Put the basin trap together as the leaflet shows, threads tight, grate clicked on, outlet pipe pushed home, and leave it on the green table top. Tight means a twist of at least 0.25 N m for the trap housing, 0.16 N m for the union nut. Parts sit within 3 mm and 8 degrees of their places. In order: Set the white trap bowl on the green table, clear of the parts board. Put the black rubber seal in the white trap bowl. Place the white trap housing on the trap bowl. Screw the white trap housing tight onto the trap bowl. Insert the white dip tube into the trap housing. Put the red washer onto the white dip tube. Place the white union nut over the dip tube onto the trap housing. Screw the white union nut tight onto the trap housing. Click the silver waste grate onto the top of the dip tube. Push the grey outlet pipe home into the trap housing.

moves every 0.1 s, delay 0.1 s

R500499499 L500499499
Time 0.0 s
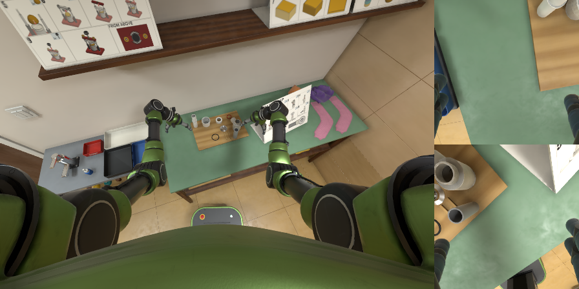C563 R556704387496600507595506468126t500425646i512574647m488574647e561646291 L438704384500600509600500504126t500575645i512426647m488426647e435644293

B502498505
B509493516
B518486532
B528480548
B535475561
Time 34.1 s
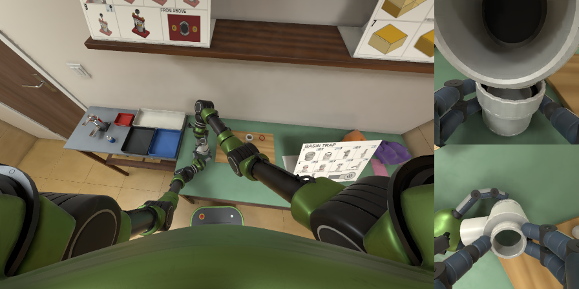C563 R477703363500600500540500592032t500475645i512524646m488525646e524632304 L477735362523524594597500477053t500537645i512464646m488468646e444655258

hold
hold
hold
hold
R502499498
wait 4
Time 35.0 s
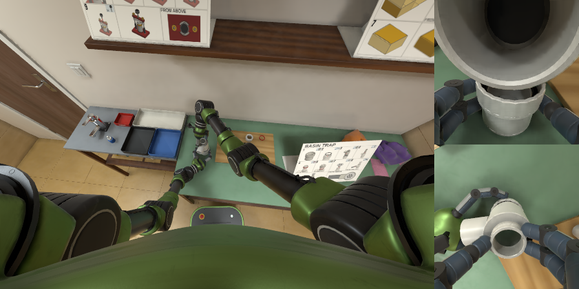C563 R477703363501600500540500592032t500475645i512524646m488525646e524632304 L477735362523524594597500477053t500537645i512464646m488468646e444655258

R500499499500500499500
R499500499500500498500
R499501498500500497500
R499503498
R500504499
R500504499
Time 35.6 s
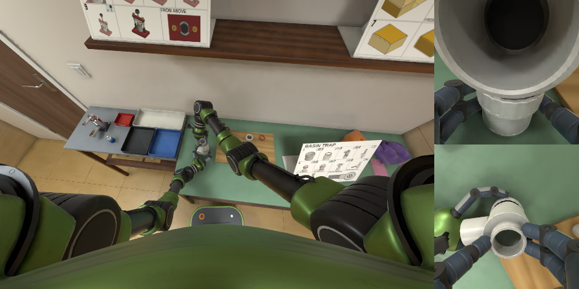C563 R477705363503600500540499592032t500475645i512524646m488525646e523631305 L477735362523524594597500477053t500537645i512464646m488468646e444655258

R501505499
R501505499
R501504499
hold
hold
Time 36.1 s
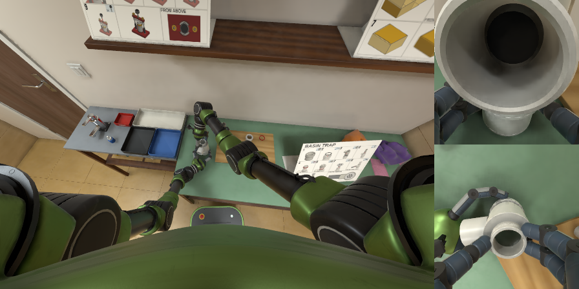C563 R477706363504600500540499592032t500476645i512524646m488525646e523630306 L477735362523524594597500477053t500537645i512464646m488468646e444655258

hold
R500500498500501500500t500514496i500488497m500486496
R500500499500502500500t500522492i500482495m500480494
R500500499500505500500t500523491i500481494m500480493
R501500499500509500500m500480493
R501500499501523500500
R501500499501539500500
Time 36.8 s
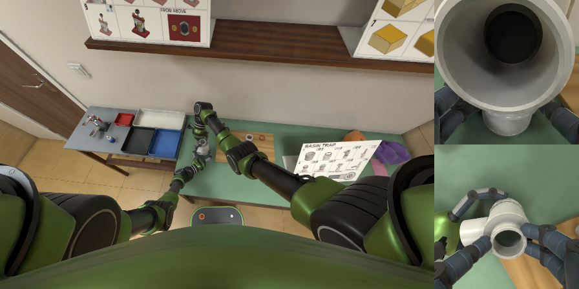C563 R476707363504600500545499589031t500476645i512524646m488525646e524632305 L477735362523524594597500476053t500536645i512464646m488468646e444655258

R501500500501551500500
R502500499500557501500
R502500499500559501500
R501500499500560501500
R501500499500560501500
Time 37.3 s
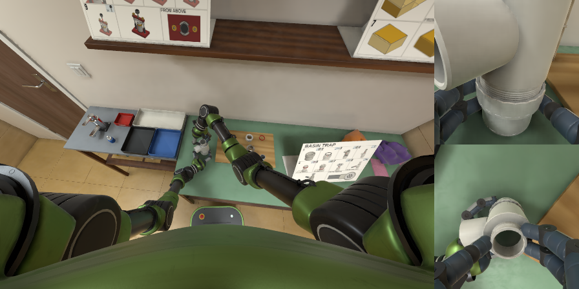C563 R477707364504600498591498542031t500476645i512524646m488525646e531641294 L477735362523524594597500476053t500537645i512464646m488468646e444655258

R501500499500560501500
R502501499501560501500
R502500499501560501500
R502501499501560500500
R501500499501557501500
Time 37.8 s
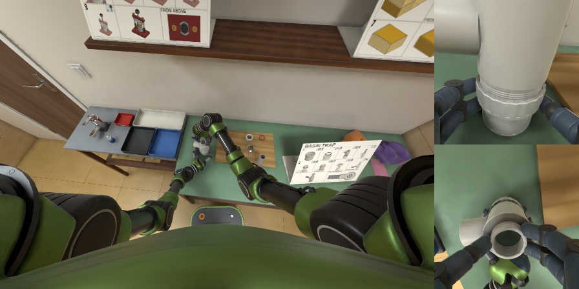C563 R477707364501600496593498464031t500476645i512524646m488525646e535648283 L477735362523524594597500476053t500537645i512464646m488468646e444655258

R500500499501542501500
L500499500
hold
hold
hold
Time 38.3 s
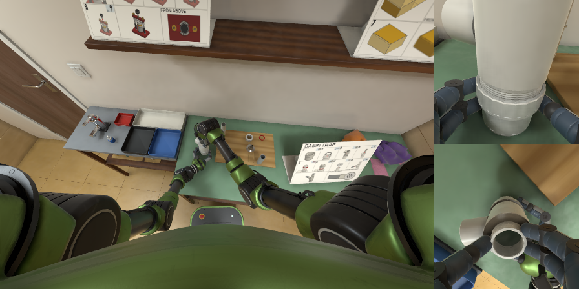C563 R477707364499600497568499427031t500476645i512524646m488525646e535649279 L477735362523524594597500476053t500537645i512464646m488468646e444655259

hold
R501501499500499500500t500517494i500486496m500484495
R501501499500496500500t500506499i500495499m500495499
R501500499500489500500t500499500i500501500m500501500
R500500498501480500500t500498500i500502500m500502500
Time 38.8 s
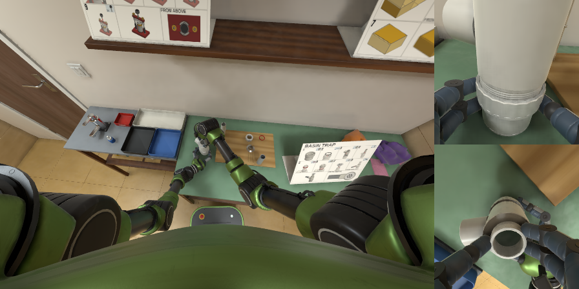C563 R477707364499600497571498429033t500475645i512525646m488526646e535649280 L476735362523524594597500477053t500537645i512464646m488468646e444655259

R500500498501462501500t500497500i500503500m500503500
R500500498501446501500t500497500i500504500m500504500
R500499499502433502500m500503500
R500498500502427502500
R500498500502425503500
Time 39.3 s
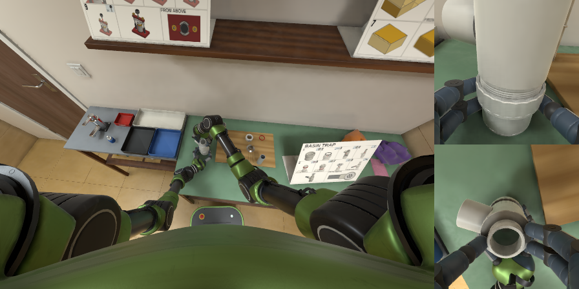C563 R477707363501600498599499490041t500471645i512529646m488530647e535646286 L477735363523524594597500477053t500537645i512464647m488469646e444655259

R499498500501424502500
R499497499500424502500
R499497499500424501500
R499497498500424501500t500499500i500501500
R500497498500428500500
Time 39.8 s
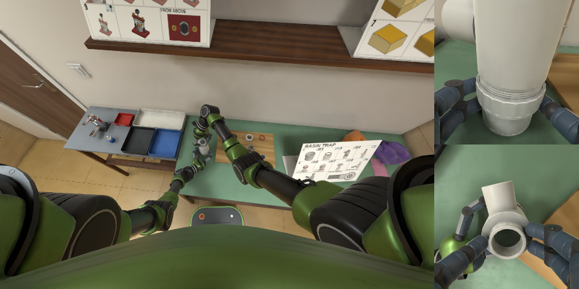C563 R477707363500600501561499579042t500471645i512529646m488530647e527635301 L477735362523524594597500477053t500537645i512464646m488469646e444655258

R500496497499447500500t500498500
hold
hold
hold
R501499499
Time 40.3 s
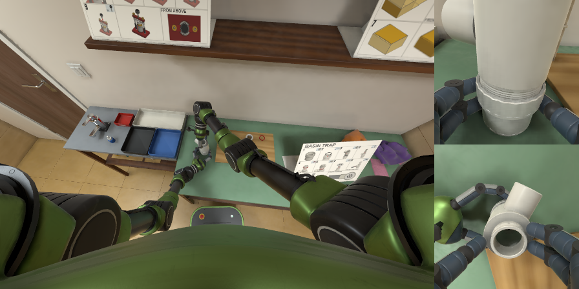C563 R477706363500600500519500598044t500469645i512530646m488530647e521628307 L477735362523524594597500477053t500537645i512464646m488469646e444655258

hold
Rt500503500i500497500m500496500
Rt500504500i500496500m500495500
R501499499501502500500t500504500i500496500m500495500
R501499499501504500500t500504500i500496500m500495500
R501499499500509500500t500504500i500496500m500495500
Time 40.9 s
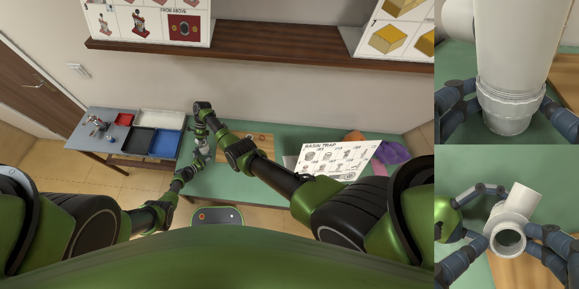C563 R477706363500600500519500598037t500472645i512526646m488526647e522629307 L477735362523524594597500477053t500537645i512464646m488469646e444655258

R501499499500523500500t500499501i500496501m500500499
R501500500500537500500t500501500i500501500m500499499
R501500499500549500500t500510497i500494498m500492498
R501500499500554500500t500520493i500488496m500484496
R501499498500556501500t500524490i500482494m500480494
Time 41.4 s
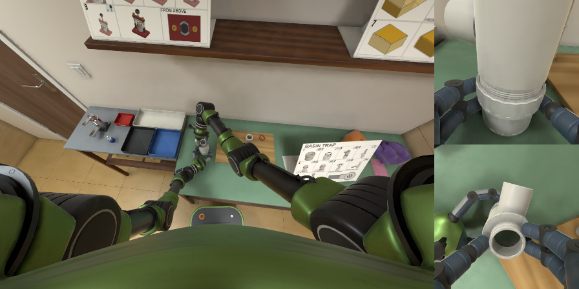C563 R477707363501600500556499583033t500474645i512524646m488525646e527635301 L477735362523524594597500476053t500537645i512464646m488469646e444655258

R501499498500557501500m500480494
R501498498500557501500i500482494m500479493
R500498499501557501500
R500498499501557501500
R500499499501557501500
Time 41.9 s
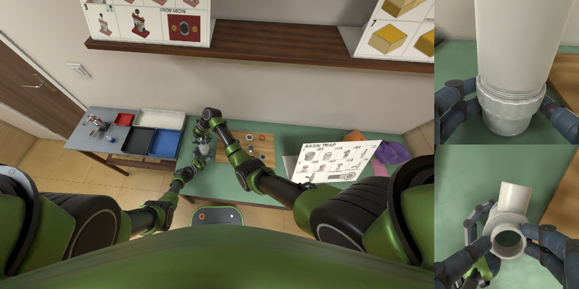C563 R477707363501600500598499521031t500476644i512523646m488525646e533645289 L477735362523524594597501476053t500537645i512465646m488468646e444655258

R501499499501556501500
R501499499501556501500
R501498500501556501500
R500498500501554501500
R499498500502540500500
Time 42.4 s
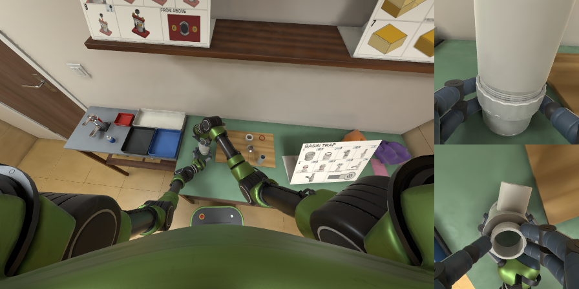C563 R477707363501600499586499448031t500476644i512523646m488525646e536649280 L477735362523524594597501476053t500537645i512465646m488469646e444655259

Lt500475495i500521495
hold
R500498500501503500500t500516495i500487496m500484496
Rt500515495i500488496m500485496
Rt500516495i500487496m500484496
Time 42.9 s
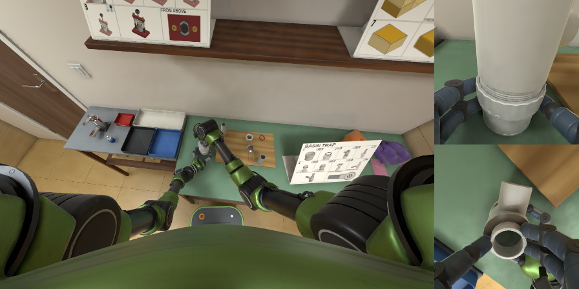C563 R477707364501600500568499427031t500476644i512523646m488525646e536650278 L476735362523524594597500476053t500537645i512465646m488469646e444655259

Rt500513496i500489497m500487497
R501499499500498500500t500505499i500496499m500495499
R501499499500495500500t500499500i500501500m500501500
R501499499500489501500t500498500i500502500m500502500
R501499499500480501500t500497500i500503500m500503500
R501499498500463500500t500497500i500503500m500503500
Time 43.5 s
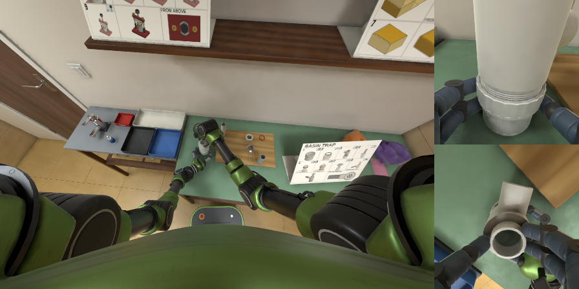C563 R477707364500600500573500432036t500473645i512526646m488527647e536649279 L477735362523524594597500477053t500537645i512465646m488469646e444655259

R501499498500446500500m500503500
R500499499500433500500i500503500
R499499500499427501500t500498500
R499498500499425502500
R499498499499424502500
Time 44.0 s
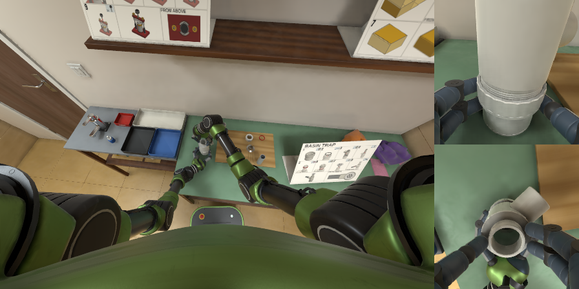C563 R477707364502600500600498500043t500470645i512529646m488530647e533645289 L476735362523524594597500477053t500537645i512465646m488469646e444655259

R499498499499424502500
R500498498499424501500
R500497498499425501500
R501497498499428500500
R500497497498447500500
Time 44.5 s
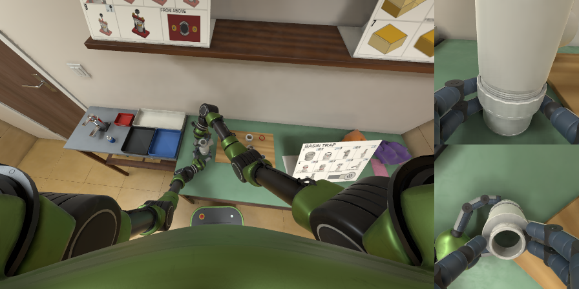C563 R477707364500600501552499585044t500469645i512530646m488530647e525633304 L477735362523524594597500477053t500537645i512465646m488469646e444655258

hold
hold
hold
R501499499500499500500
hold
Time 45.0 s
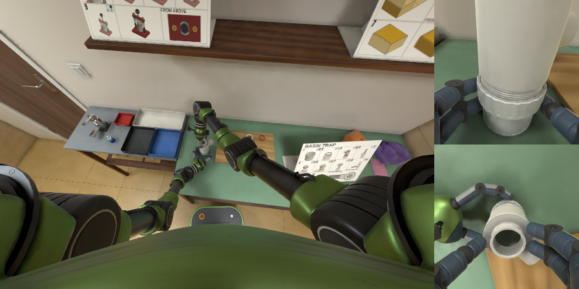C563 R477706363500600499518501598044t500469645i512530646m488530647e521628308 L477735362523524594597500477053t500537645i512465646m488469646e444655258

hold
Rt500503501i500496501m500495500
R501499499500502500500t500504501
R501499499500505500500t500504500i500495500m500495500
R501499499500510500500t500505500i500494500m500495500
R501500499501523500500t500501500i500494500m500499500
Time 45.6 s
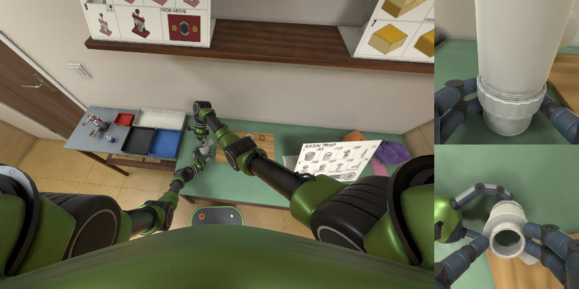C563 R477706363500600499521501598036t500472646i512526647m488526647e521628308 L477735362523524594597500477053t500537645i512465646m488469646e444655258

R502500499501537500500i500494500
R502500499500548500500t500505499i500497499m500495499
R502499499500554500500t500515495i500492497m500487496
R502499498500556501500t500524491i500486495m500481494
R501499498500557501500t500525490i500483494m500479493
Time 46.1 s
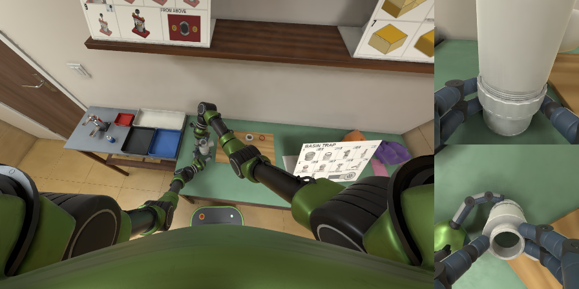C563 R477706364501600500567500574031t500474645i512521646m488525647e528637299 L477735362523524594597500476053t500538645i512465646m488469646e444655258

R501499498500557501500m500478493
R501499499500558501500i500483494
R501499499500558501500
R501499499500557501500
R501499499501557501500
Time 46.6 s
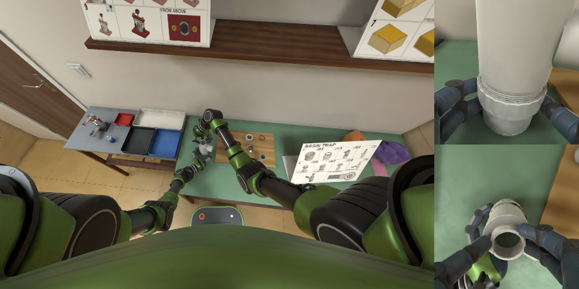C563 R477707364501600499600499507030t500476645i512520646m488525647e534646287 L477735362523524594597501476053t500538645i512465646m488469646e444655258

R501499499501557501500
R500499499501557500500
R500499499501554501500 Lt500474494i500520496m500520495
R499499499502540501500
hold
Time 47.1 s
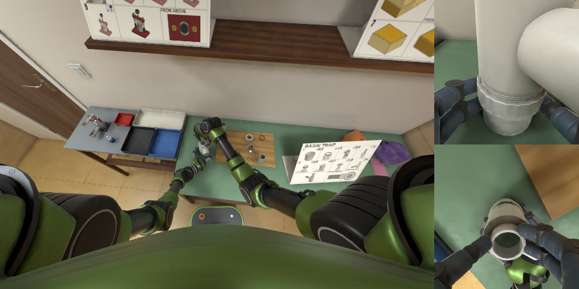C563 R478707364500600499577499437030t500476645i512520646m488525647e536649279 L476735362523524594597500476053t500537645i512465646m488469646e444655259

hold
hold
hold
hold
R500499499500499500500t500518494i500487496m500483495
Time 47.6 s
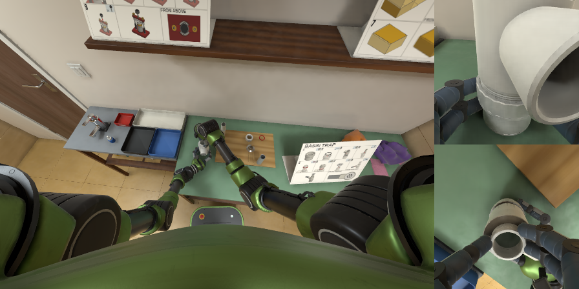C563 R478707364500600500568500427030t500476645i512520646m488525647e536650278 L476735362523524594597500477053t500537645i512465646m488469646e444655259

R500499499500496500500t500506499i500496499m500494499
R500499499500489500500t500499500i500501500m500501500
R500499499500480500500t500498500i500502500m500502500
R501500499500463500500t500497500i500503500m500503500
R501500499500446500500t500496500i500503500m500504500
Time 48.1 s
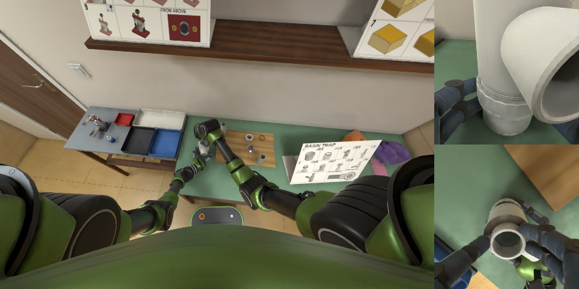C563 R478707364500600500580500441036t500472645i512524647m488528647e536649279 L476735362523524594597500477053t500537645i512465646m488469646e444655259

R500500499500433500500t500495500i500508500
R499499499500427501500t500495500i500506500
R499498500500425502500t500498501
R499498499500424502500t500500501
R499498499499424501500t500501500
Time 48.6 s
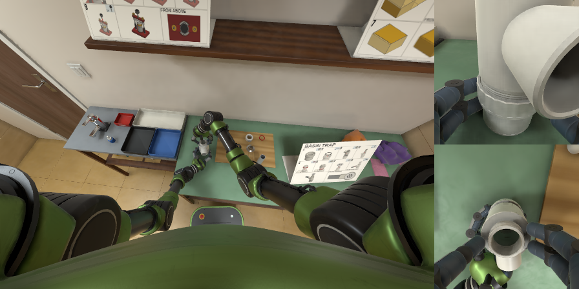C563 R477707364501600501595499530046t500467646i512530647m488531647e533643291 L477735362523524594597500477053t500537645i512465646m488469646e444655259

R500499499499424501500
R499498499499424500500
R500498498499428500500
R500497497499447500500
hold
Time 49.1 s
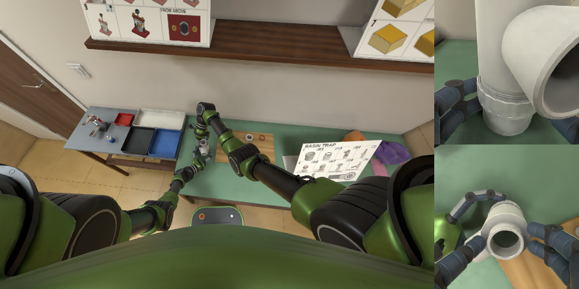C563 R477707363499600501529499596045t500468645i512531647m488531647e523630306 L477735362523524594597500477053t500537645i512465646m488469646e444655258

hold
hold
R501499499
hold
Rt500504500i500495500m500495500
Rt500505500m500494500
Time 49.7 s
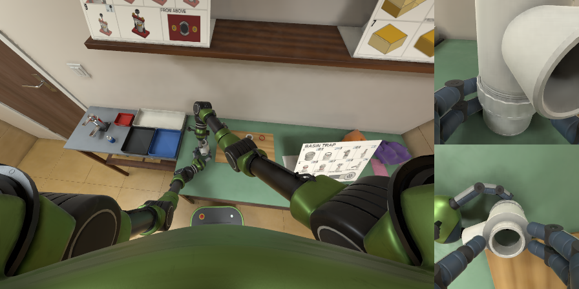C563 R477707363500600500519500598045t500468645i512531647m488531647e521628307 L477735362523524594597500477053t500537645i512465646m488469646e444655258

R501499499500502500500t500505500i500495500m500494500
R501499499500504500500t500505500i500495500m500494500
R501499499500509500500t500499500i500495500m500497500
R501500499500523500500t500499500i500495500m500499499
R501500499500537500500t500506498i500497499m500494498
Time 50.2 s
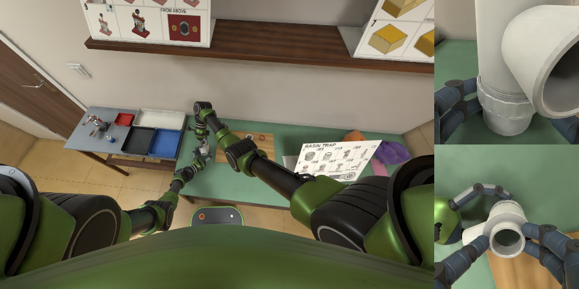C563 R477707363500600500524500597035t500472646i512524647m488525647e522629306 L477735362523524594597500476053t500537645i512465646m488469646e444655258

R501500499500549500500t500517495i500492497m500488496
R501499498500554500500t500525491i500486495m500481494
R501499498500556500500t500525490i500484494m500479493
R501499497500557501500t500524491i500483494
R501499498500557501500t500523491m500478493
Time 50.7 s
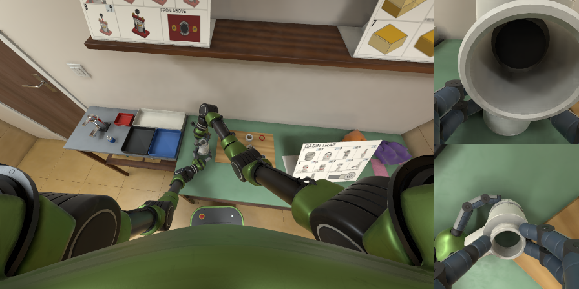C563 R477707364501600500578499563031t500475644i512522646m488525647e530639297 L477735362523524594597500476053t500537645i512465646m488469646e444655258

R501499498500557501500
R501499498500557501500
R501499498501557501500
R500499498501557501500
R500499498501557501500
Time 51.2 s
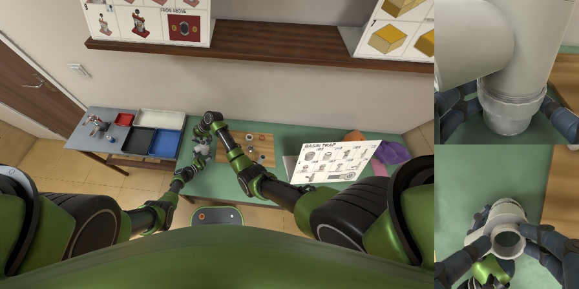C563 R478707363501600499600499492031t500475644i512522646m488525647e535647285 L477735362523524594597500476053t500537645i512465646m488469646e444655258

R500499498501557501500
R500499499501554501500
R499499499502540500500
R499499500502524500500
hold
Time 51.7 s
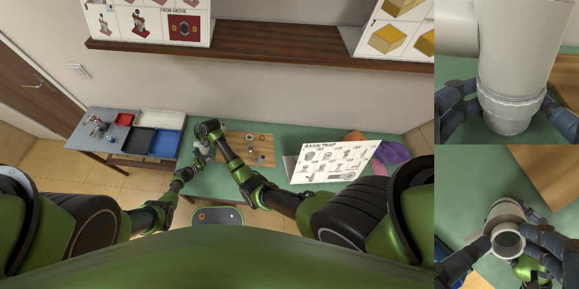C563 R478707363500600499572499431031t500475644i512522646m488525647e536650278 L476735362523524594597500476053t500537645i512465646m488469646e444655259

hold
hold
hold
R500499499500498500500t500517494i500487496m500483495
R500499499500495500500t500506499i500496499m500494499
